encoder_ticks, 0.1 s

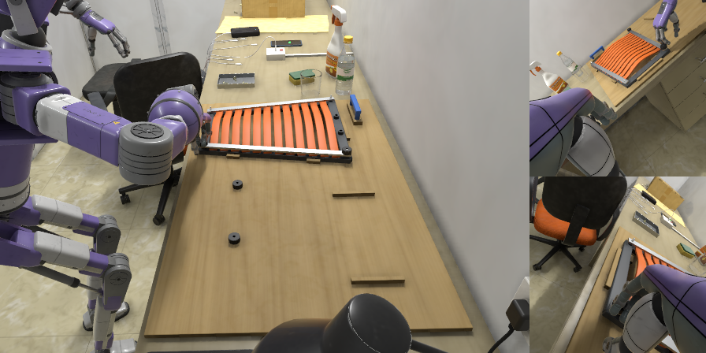R joints 108 59 -91 125 69 -50 13, 442 -110 830, -1 -4 -100, 56 83 -4, 28, tips 15 24 124, 23 67 125, 5 65 124, -10 40 66. L joints 98 127 -62 135 123 -53 -30, 297 361 985, 0 1 -100, -83 56 0, 96, tips 15 12 123, 21 -106 124, 4 -106 125, -13 -107 122. Torso joints 348. Base. Camera 192 -1105 1479, 33 72 -61, 90 -44 -3
3282,2724,1012,3472,2830,1482,2201,28,15,24,124,23,67,125,5,65,124,-10,40,66,3164,3498,1342,3583,3452,1448,1703,96,15,12,123,21,-106,124,4,-106,125,-13,-107,122,348,0,0,2048

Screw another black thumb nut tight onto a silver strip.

3267,2677,1014,3504,2772,1452,2286,31,14,24,124,24,70,125,6,70,125,-10,40,66,3162,3496,1345,3583,3451,1448,1706,96,15,12,123,21,-106,124,4,-106,125,-13,-107,122,348,0,0,2048
